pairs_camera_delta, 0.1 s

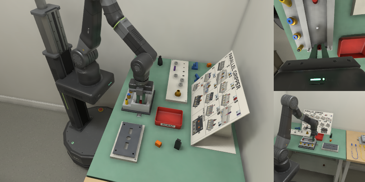R 21 48 985, 0 73 68, 98 14 -16, 13. Base. Camera 774, -1 -73 -68

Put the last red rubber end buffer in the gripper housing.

position x=+0 y=+1 z=+0 grip=-13
